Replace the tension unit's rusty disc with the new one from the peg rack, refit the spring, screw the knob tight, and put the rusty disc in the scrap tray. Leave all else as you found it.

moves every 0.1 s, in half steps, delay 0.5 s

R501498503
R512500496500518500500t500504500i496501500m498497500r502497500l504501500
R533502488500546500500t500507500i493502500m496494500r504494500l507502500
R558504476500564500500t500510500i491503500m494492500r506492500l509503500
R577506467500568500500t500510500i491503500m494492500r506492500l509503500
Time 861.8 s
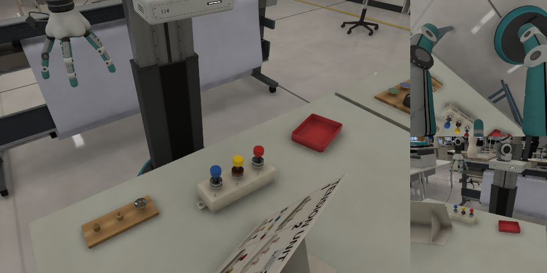C537 R410583443500600500590500544158t500410647i585472647m553573647r447573647l415472647e444451509

R588508461500568500500t500508500i490503500m494492500r506492500l510503500
R592510461500568500500t500506500i490503500m494492500r506492500l510503500
R594510462498568499500t500505500i490504500m494491500r506491500l510504500
R594510462498568499500t500506500i490504500m494491500r506491500l510504500
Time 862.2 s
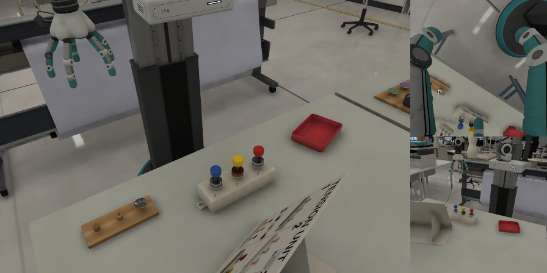C537 R414583441500600500598500522152t500416647i580474647m550568647r450568647l420474647e445451508

R592512461499568497500t500507500i490504500m494491500r506491500l510504500
R593514459499570497500t500508500i489503500m493491500r507491500l510503500
R591516460498570499500t500508500i489503500m493491500r507491500l511503500
R591516460500568500500t500508500i489503500m493491500r507491500l511503500
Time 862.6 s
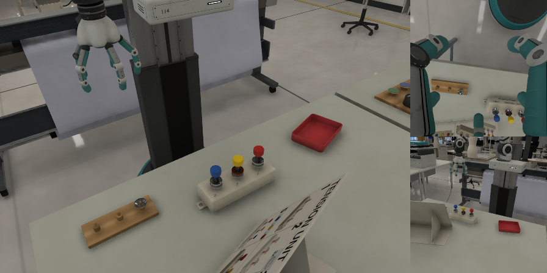C537 R434585432499600501596501471128t500426647i568478647m542558647r458558647l432478647e451452504

R590518462499568497500t500508500i489504500m493491500r507491500l511504500
R590520462499568497500t500508500i489504500m493491500r507491500l511504500
R590520462498568499500t500509500i489504500m493491500r507491500l511504500
R591522460498568499500t500510500i489504500m493490500r507490500l511504500
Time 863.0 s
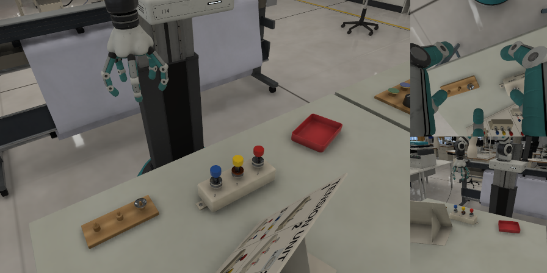C537 R454589422499600500568500427104t500435647i555482647m534547647r466547647l444482647e458455497

R588526461499568497500t500511500i489503500m493490500r507490500l511503500
R585530462499570497500t500511499i494502499m497495499r504495499l506502499
R583534461498570499500t500511499i495501499m497496499r503496499l505501499
R583540463498568499500t500511500
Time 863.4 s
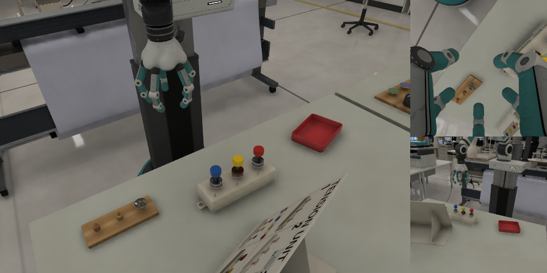C537 R475593413499600501523501403080t500446647i542486647m526536647r474536647l458486647e466461489

R577548467498568499500t500503499i494502498m496495498r504494498l506502498
R566556471498568499500t500512495i480507491m488483491r512483491l520507491
R551556478499562497500t500502501i501500501m500500501r499501501l500500501
R532552485499552497500t500504500i498501500m498498500r501498500l502501500
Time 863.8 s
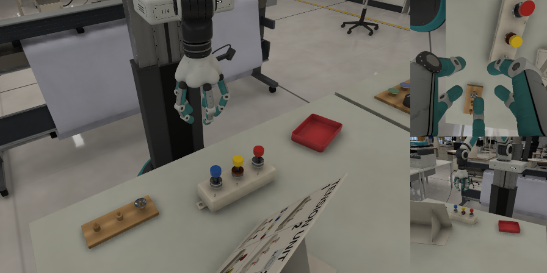C537 R494600404500600500471500404055t500459647i531490647m519527647r481527647l468490647e475469480

R516540494498534499500t500511496i490503495m494491495r506491495l510503495
R504528500498514499500t500499501i506498502m504506502r496505502l494498502
R500516500
Rl488496505
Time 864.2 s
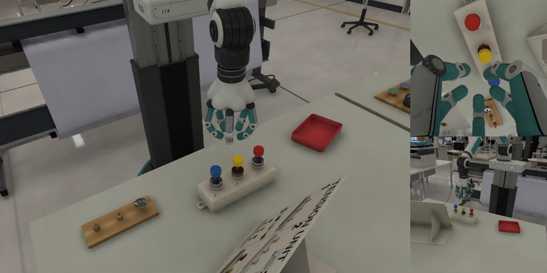C537 R510611396499600501428500430031t500471644i519494642m512517642r488516642l480494642e485482472

hold
hold
hold
hold
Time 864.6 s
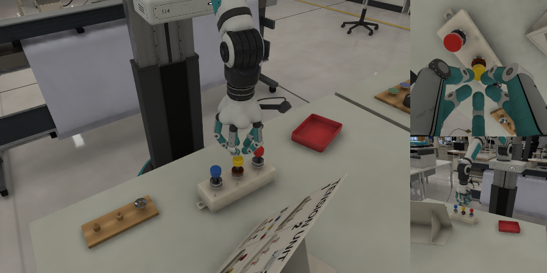C537 R514619395500600500415500447030t500474645i521493644m513518643r487517644l479493643e488490468

R497496503
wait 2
R497500501500504500500
R497510501500518500500
R497524501500530500500
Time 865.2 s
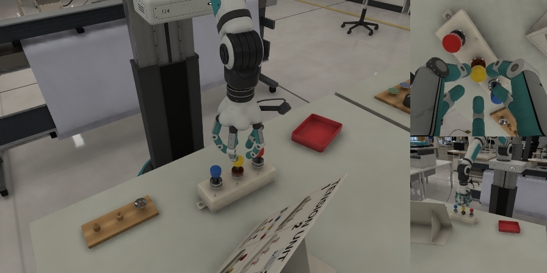C537 R514620395500600500415500447045t500469647i529491646m518525646r482524646l471491647e488491468

R497534501500536500500
R499536502500536500500
R499526502500524500500
R499516502498510499500
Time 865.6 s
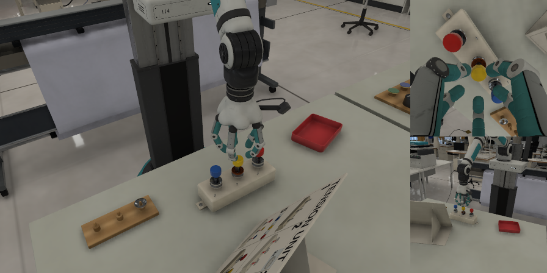C537 R514620395500600500415500448045t500469647i529491646m518525646r482524646l471491647e488490468

R497506501
R497502503
hold
hold
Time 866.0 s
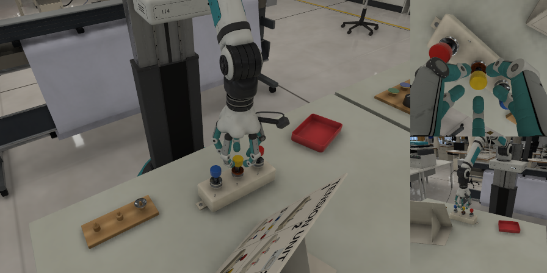C537 R514626395500600500404500470045t500469647i529491646m518525646r482524646l471491647e489495466

Rt500502500i499500500m499499500r501499500l502501500
Rt500506500i495501500m497496500r503496500l505502500
R499498502500498500500t500509500i492502500m495493500r505493500l508503500
R499498502500496500500t500510500i490503500m494491500r506492500l510503500
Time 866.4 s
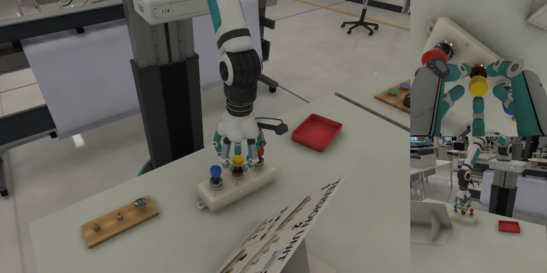C537 R514629395500600500403500475045t500469647i529491646m518525646r482524646l471491647e489496465

R497498501500492500500t500506500i495502500m496494500r503496500l505501500
R497498501500482500500t500505500i495502500m497496500r503496500l506502500
R497498501500450500500t500503498i497501498m498498498r502498498l504501498
R497498501500416500500t500507496i492503495m495493495r506493495l509504495
R497498501500400500500t500510494i487504492m493488492r509489492l514505491
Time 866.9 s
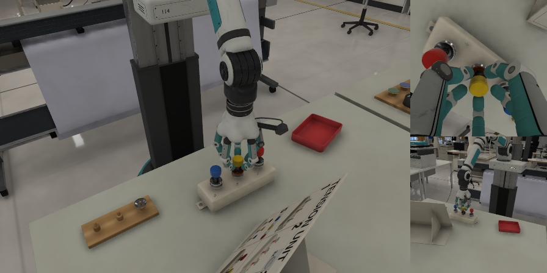C537 R514629395500600500404500474033t500476647i524492647m515521647r485520647l477493647e489496465

R498498499500396500500t500511494i486504492m492487492r509488492l515506491
R498496499500396500500i487504493r508489493
R498496499500396500500t500510495l514506492
R498496499500396500500
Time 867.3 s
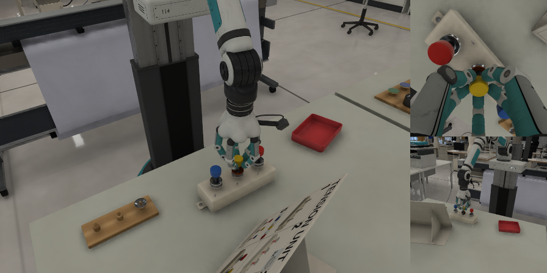C537 R514629395500600500415500448024t500481647i519494646m512517647r487516647l481493647e489496465

R498496499500398500500
R498496499500398500500
R498496499500396500500
R500496500500396500500
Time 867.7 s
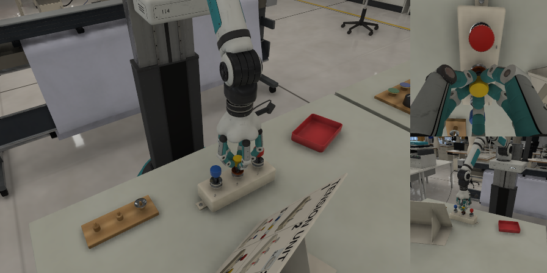C537 R514629395500600500476500403022t500482646i518494645m511516646r488516645l482494646e489496465

R499496502500396500500
R499496502500396500500
R500496500500396500500
R500496500500398500500
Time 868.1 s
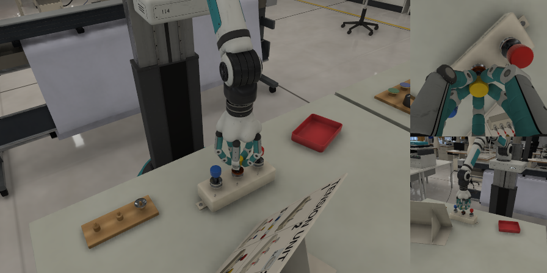C537 R514629395500600500551500414022t500482646i518494645m511516646r488516645l482494646e489497465

R499496502500398500500
R499496502500396500500
R499496502500396500500
R499496502500396500500
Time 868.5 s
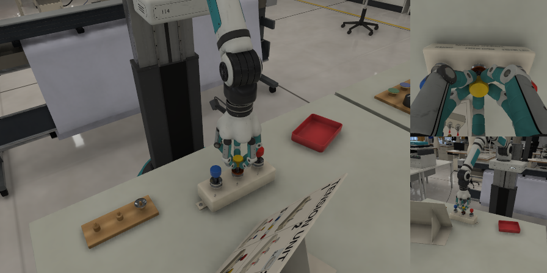C537 R514629395500600500597500475022t500482646i518494645m511516646r488516645l482494646e489496465

R499496502500396500500
R499496502500396500500
R499496502500398500500
R499496502500402500500
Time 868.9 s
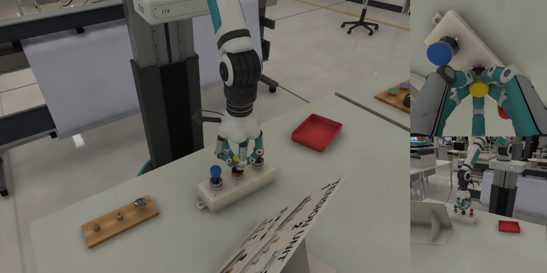C537 R514629395500600500586500551022t500482646i518494645m511516646r489516645l482494646e489497465

R497496501500436500500
R497496501500476500500
Ri488505494m493487493r507489494
hold
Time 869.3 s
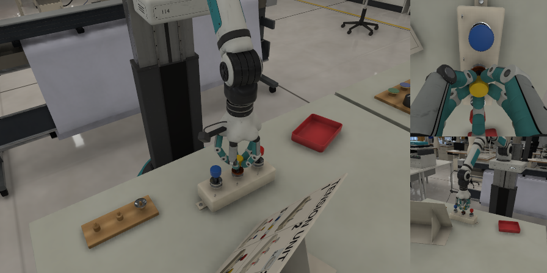C537 R514629395500600500525500597022t500482646i518494645m511516646r489516645l482494646e489496465

hold
hold
Rt500506497i493503497m496493496r504494497l508504496
R498496504500502500500t500501500i499500500m500499500r500499500l501500500
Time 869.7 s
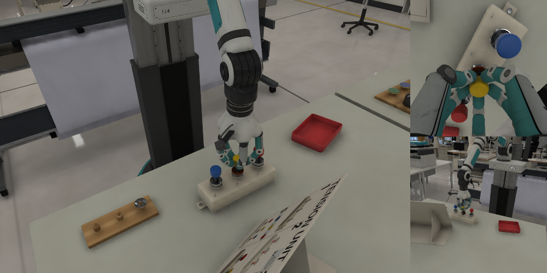C537 R514629395500600500487500599022t500482646i518494645m511516646r489516645l482494646e489497465

R498496504500504500500t500499500i501500500m500501500r500501500l499500500
R497498503501512498500m500501500r500501500
R497498501501548498500t500500499i501500499m500501499r499501499l499500499
R497498501500586500500t500499499m501501499
R497498501499602502500t500496500i504499500m502503500r497503500l497499500
R499498502500604500500t500496500i503499500r498502500
R499498502500604500500i502500500m501501500
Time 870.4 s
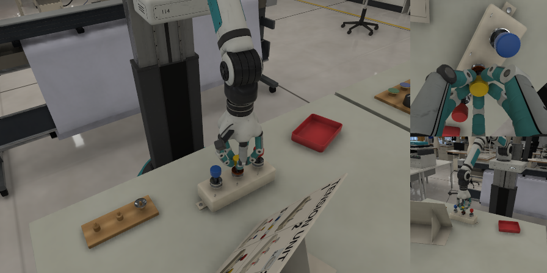C537 R514629395499600500489500599025t500480647i519493647m512517647r488517646l481493647e489496465

R497498501500604500500i501500500m501501500l498499500
R497498501500604500500
R497498501500606500500i501500501r500501501
R499498502500606500500
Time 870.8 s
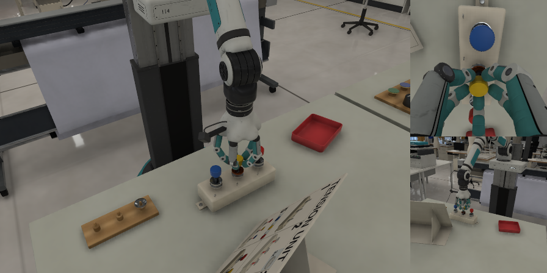C537 R514629395500600500541500591029t500478646i521493646m513518646r487518646l479493646e489496465

R499498502500604500500t500499500
R497498501500604500500
R497498501500604500500
R497498501500604500500
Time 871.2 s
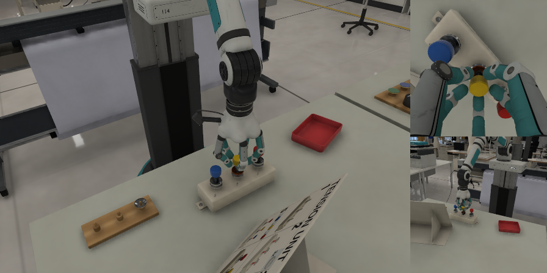C537 R514629395500600500594500535033t500475646i523492646m515520646r486520646l476492646e489496465

R499498502500606500500
R499498502500606500500
R497498501500604500500
R497498501500604500500
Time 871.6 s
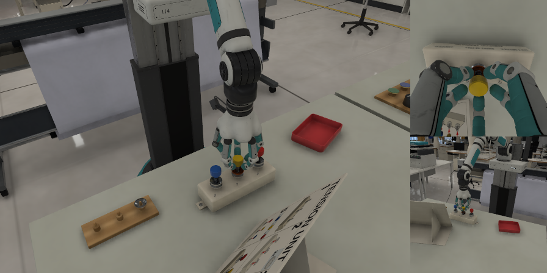C537 R514629395500600500590500457035t500475646i524492647m515520646r485521647l476492646e489496465

R497498501500604500500
R499498502498604499500
R499498502498604499500
R499498502500604500500
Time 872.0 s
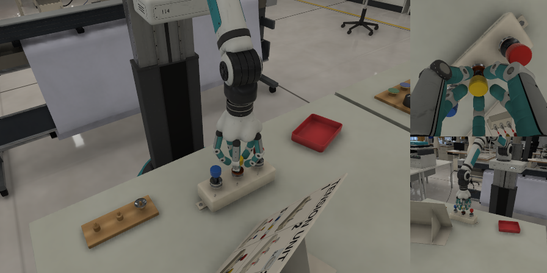C537 R514629395500600500533500405035t500474646i524492647m515520646r485521647l476492646e489496465

R497498501500606500500
R497498501500606500500
R497498501500604500500
R497498501500604500500
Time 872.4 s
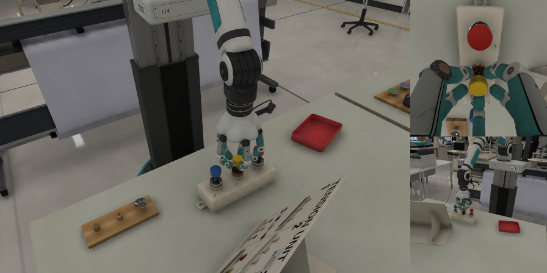C537 R514629395500600500456500410035t500474646i524492647m515520646r485521647l476492646e489496465

R499498502500604500500
R499498502498604499500
R497498501498604499500
R497498501500604500500
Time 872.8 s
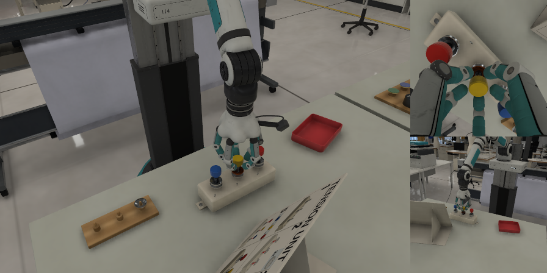C537 R514629395500600500405500469035t500474646i524492647m515520646r485521647l476492646e489496465

R497498501500578500500
R499498502500536500500
hold
hold
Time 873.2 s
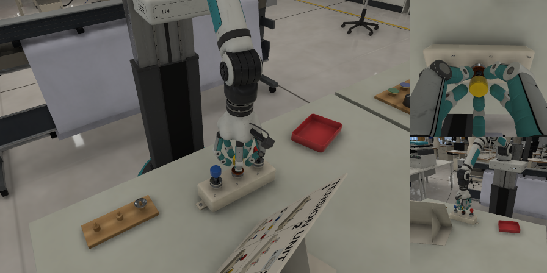C537 R514629395500600500411500545035t500474646i524492647m515520646r485521647l476492646e489496465

Ri499500500r500499500
R497498501500498500500t500503500i496501500m498498500r502496500l503501500
Rt500504500i495502500m498497500r503495500l504501500
R497500501500496500500t500504500i495502499l504501500
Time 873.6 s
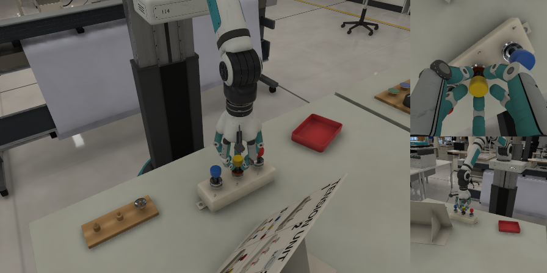C537 R514629395500600500448500585035t500474646i524492647m515520646r485521647l476492646e489496465

R497500503500486500500t500504500i495502499m498497500r503496499l505502500
R497498501500452500500t500504500i499500500m498497500r501499499l505502500
R499498502500416500500t500504501m498497501l500501500
R499498502500398500500t500501499i496501498m499498499r503497498l504502498
R497498501500394500500t500505497i490503495m495493495r507491495l509503495
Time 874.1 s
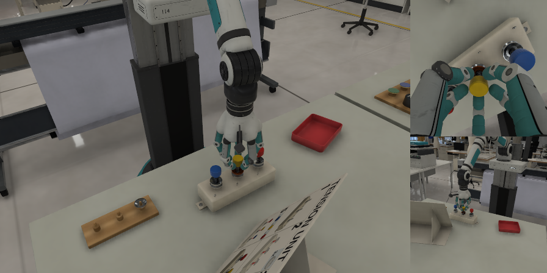C537 R514629395500600500448500585030t500477646i521493647m514519646r487518647l478493647e489496465

R497498501501394498500t500509494i485505492m492489492r510487492l515505492
R497498501501396498500t500510494i484505491m491488492r510487491l516506491
R497496501500396500500t500509495i485505492m492489493r510487492
R497496501500396500500
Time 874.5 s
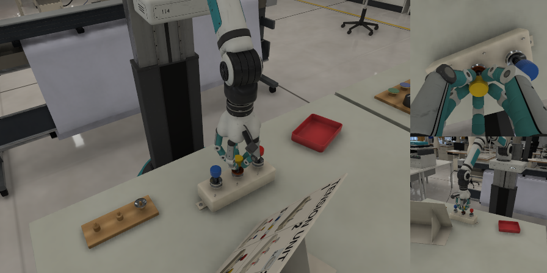C537 R514629395500600500421500562025t500480647i520494647m512517647r487517647l481493647e489496465

R497496501500396500500
R497496501500394500500
R497496501501394498500
R497496501501396498500
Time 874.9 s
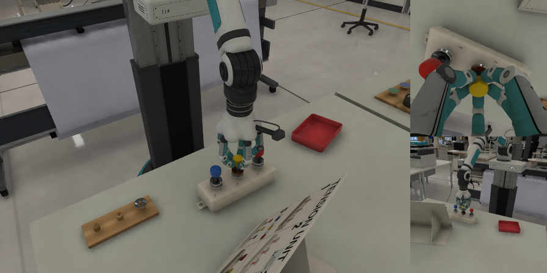C537 R514629395500600500401500487022t500481646i518494646m511516646r488515646l482493647e489497465

R500496500500396500500
R500496500500394500500
R497496501500394500500
R497496501500396500500
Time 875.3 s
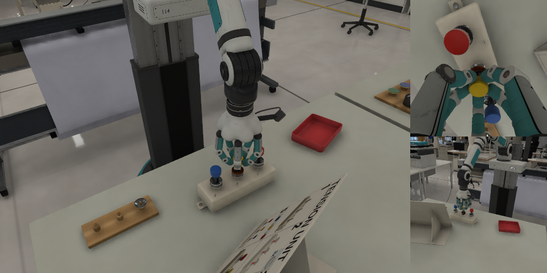C537 R514629395499600500440500420022t500481646i518494646m511516646r488515646l482493646e489496465

R497496501500396500500
R498496499501396498500
R498496499500396500500
R499496502500394500500
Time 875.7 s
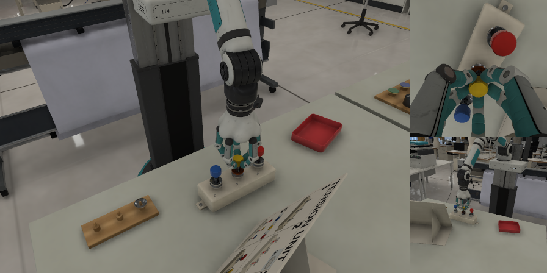C537 R514629395500600500515500401022t500481646i518494646m511516646r488515646l482493646e489496465

R499496502500394500500
R499496502500396500500
R499496502500396500500m493488493l514507492
R499496502500396500500
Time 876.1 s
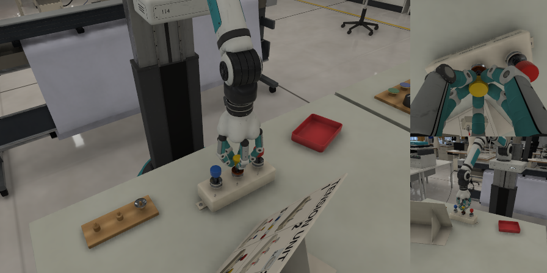C537 R514629395500600500581500441022t500481646i518494646m511516646r488515646l482493646e489496465

R497496501500394500500
R497496501500394500500
R497496501500396500500
R499496502501396498500
